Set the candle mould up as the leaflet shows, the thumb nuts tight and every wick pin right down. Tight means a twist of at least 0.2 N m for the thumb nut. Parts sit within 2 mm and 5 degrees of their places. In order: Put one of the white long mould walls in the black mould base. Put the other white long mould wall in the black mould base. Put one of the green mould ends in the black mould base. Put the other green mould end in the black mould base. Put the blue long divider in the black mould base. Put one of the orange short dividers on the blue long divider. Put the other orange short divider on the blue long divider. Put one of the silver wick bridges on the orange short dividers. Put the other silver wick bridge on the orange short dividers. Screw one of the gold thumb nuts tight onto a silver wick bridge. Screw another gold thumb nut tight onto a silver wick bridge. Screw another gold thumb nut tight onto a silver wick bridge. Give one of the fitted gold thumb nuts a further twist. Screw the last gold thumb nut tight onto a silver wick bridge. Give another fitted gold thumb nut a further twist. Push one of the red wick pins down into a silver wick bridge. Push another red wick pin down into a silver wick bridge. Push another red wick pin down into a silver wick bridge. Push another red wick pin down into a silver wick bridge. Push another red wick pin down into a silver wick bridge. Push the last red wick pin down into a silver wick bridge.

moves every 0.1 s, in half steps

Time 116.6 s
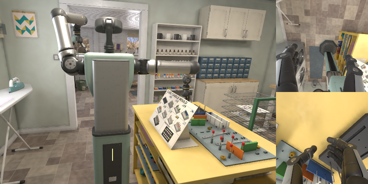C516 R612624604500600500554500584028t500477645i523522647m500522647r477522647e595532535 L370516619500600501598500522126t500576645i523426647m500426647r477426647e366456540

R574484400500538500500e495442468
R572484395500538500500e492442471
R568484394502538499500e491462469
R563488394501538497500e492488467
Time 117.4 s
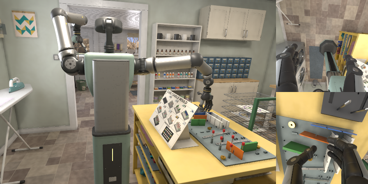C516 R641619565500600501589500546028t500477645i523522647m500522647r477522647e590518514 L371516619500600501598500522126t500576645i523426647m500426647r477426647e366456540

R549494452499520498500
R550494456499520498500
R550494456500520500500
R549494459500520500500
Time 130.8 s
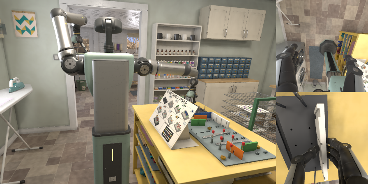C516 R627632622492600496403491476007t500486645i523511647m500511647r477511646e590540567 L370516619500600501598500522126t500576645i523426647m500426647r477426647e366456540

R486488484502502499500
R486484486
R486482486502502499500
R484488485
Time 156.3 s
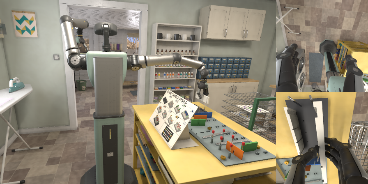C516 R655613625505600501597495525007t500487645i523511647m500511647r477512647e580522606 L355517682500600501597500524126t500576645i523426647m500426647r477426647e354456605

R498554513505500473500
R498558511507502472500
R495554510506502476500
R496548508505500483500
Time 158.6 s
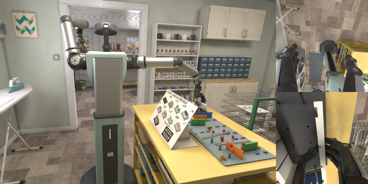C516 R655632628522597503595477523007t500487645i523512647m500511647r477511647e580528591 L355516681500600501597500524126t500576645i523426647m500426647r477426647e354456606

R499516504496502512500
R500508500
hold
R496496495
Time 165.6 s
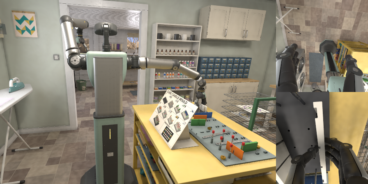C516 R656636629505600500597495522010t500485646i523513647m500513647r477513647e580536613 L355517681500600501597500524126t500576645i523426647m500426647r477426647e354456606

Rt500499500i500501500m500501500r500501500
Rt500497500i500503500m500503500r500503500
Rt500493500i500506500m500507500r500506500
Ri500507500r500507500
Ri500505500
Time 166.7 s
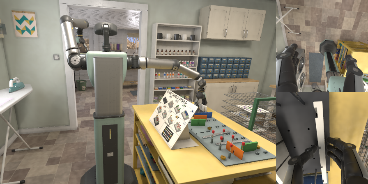C516 R656636629505600500597495522025t500478646i523520647m500520647r477520647e580536613 L355516681500600501597500524126t500576645i523426647m500426647r477426647e354456606

R497454497
R494436496
R494428496
R497424497
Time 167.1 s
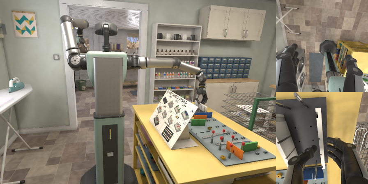C516 R656624629505600500597495523025t500478646i523520647m500520647r477521647e581531611 L355517681500600501597500524126t500576645i523426647m500426647r477426647e354456606

R497424497
R497440497
R495460498e497484510
R495480498e497490510 Le503500503
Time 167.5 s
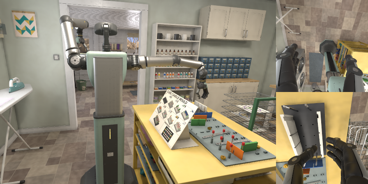C516 R656611629505600500597495523025t500478646i523520647m500520647r477521647e580526611 L355517682500600501597500524126t500576645i523426647m500426647r477426647e354455606

Re498498505
R497498497e499502509 Le510506503
R499496498500500500500e500500506
Re498502507
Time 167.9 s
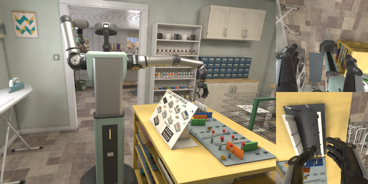C516 R656611629505600499597495523025t500478646i523520647m500520647r477521647e580525612 L355517681500600501597500524126t500576645i523426647m500426647r477426647e354456606

hold
hold
B497500500
B490500500
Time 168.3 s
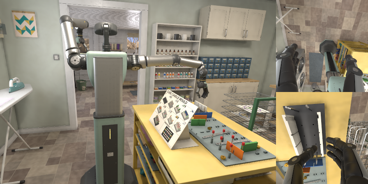C516 R656610629505600499597495523025t500478646i523520647m500520647r477521647e580525611 L355517681500600501597500524126t500576645i523426647m500426647r477426647e354456605

B482500500
B475501499
B468501499
B462501499
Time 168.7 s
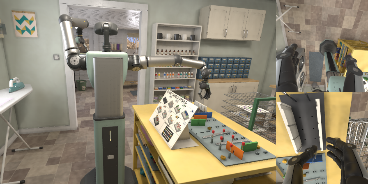C516 R658611619505600499597495523025t500478646i523520647m500520647r477521647e582525601 L358516671500600501597500523126t500576645i523426647m500426647r477426647e356456595

B455501499
B450502499
B445502499
B439501500
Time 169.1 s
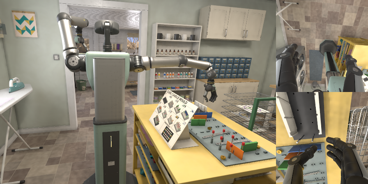C516 R664611599505600499597496522025t500478646i523520647m500520647r477521647e587525579 L363517654500600500597500523126t500576645i523426647m500426647r477426647e360456574

B436501499
B433502498
R484492485 B430503498
R482500498501500502500 B430503498
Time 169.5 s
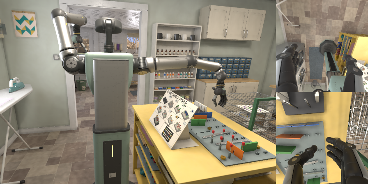C516 R670610567505600500597495522025t500478646i523520647m500520647r477521647e593523546 L368516621500600501597499523126t500576645i523426647m500426647r477426647e364455543

B430502498
B427502498
R491502493 B430502498
B430502498
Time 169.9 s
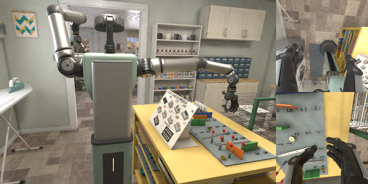C516 R676611537504600499598496522025t500478646i523520647m500520647r477521647e600523516 L376516594500600501598500522126t500576645i523426647m500426647r477426647e371455514

B429502498
B434502499
B435501500
B439501499
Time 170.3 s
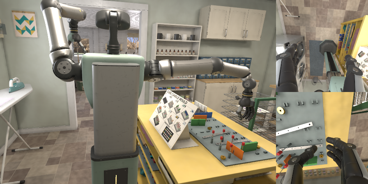C516 R684611506504600500598496521025t500478646i523520647m500520647r477521647e606522485 L384515563500600501598500522126t500576645i523426647m500426647r477426647e377456488

R468496505 B445502498
B451503499
R476506494 B457502499
R481508494499502503500 B462501499
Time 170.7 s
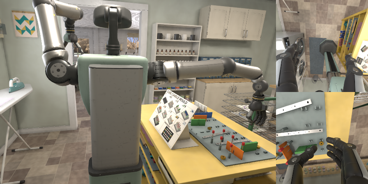C516 R686609485505600500598496521025t500478646i523520647m500520647r477521647e610521461 L386516543501600501598499522126t500576645i523426647m500426647r477426647e380456466

B469501499
R483508500 B475501499
B483500499
B490500500
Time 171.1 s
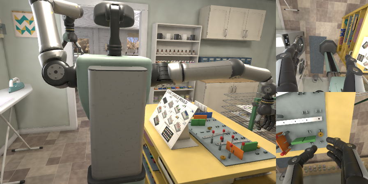C516 R689610473504600499598496521025t500478646i523520647m500520647r477521647e612521450 L389516532500600501598500521126t500576645i523426647m500426647r477426647e383456456

hold
hold
hold
hold
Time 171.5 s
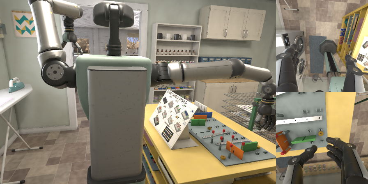C516 R689610473504600499598496521025t500478646i523520647m500520647r477521647e612521449 L389516532500600501598500521126t500576645i523426647m500426647r477426647e383456455

hold
hold
R480504492
hold
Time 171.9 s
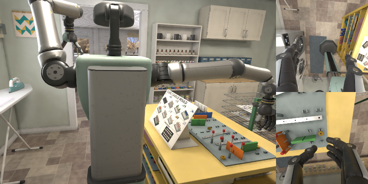C516 R689610472504600499598496521025t500478646i523520647m500520647r477521647e612521449 L389516532500600501598500521126t500576645i523426647m500426647r477426647e383456455

hold
hold
R478508491500486500500i500501500m500501500 L499502496
R471510489501468502500 L498502494
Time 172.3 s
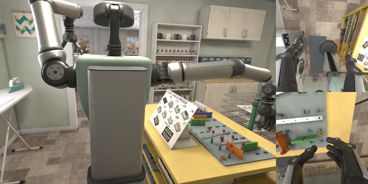C516 R688610472504600499597496525025t500478646i523520647m500520647r477521647e612521448 L389516532500600501598500521126t500576645i523426647m500426647r477426647e383456455

R462514484501450502500
R458518483499436503500
R455520482499426504500
R456520484499422504500
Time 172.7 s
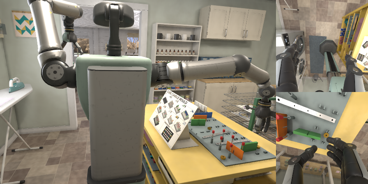C516 R682613470503600500576497565026t500478646i523521647m500521647r477521647e610515438 L389516531500600501598500521126t500576645i523426647m500426647r477426647e383456454

R458520483499420504500
R458520483499420503500
R458520483501418502500
R458518483501418504500
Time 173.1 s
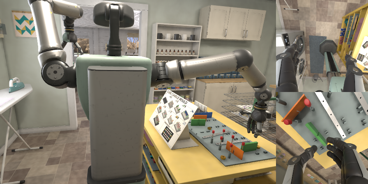C516 R674618467501600501524498597026t500478646i523521647m500521647r477521647e608509433 L389516532500600501598500521126t500576645i523426647m500426647r477426647e383456455

R462516484501430504500
R467514486501438502500
R478510491501456502500
R483508494501474502500
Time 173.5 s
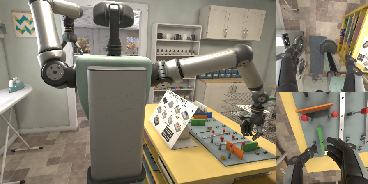C516 R668620465499600502478498598026t500478646i523521647m500521647r477521647e606505432 L389516532500600501598500521126t500576645i523426647m500426647r477426647e383456455

R488504496500488500500
hold
hold
hold
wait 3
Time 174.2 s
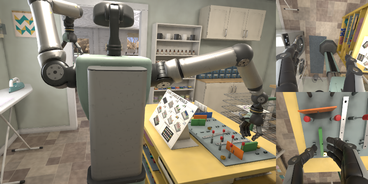C516 R667621465499600502473498596026t500478646i523521647m500521647r477521647e606505431 L389516532500600501598500521126t500576645i523426647m500426647r477426647e383456455

R495504498
hold
hold
hold
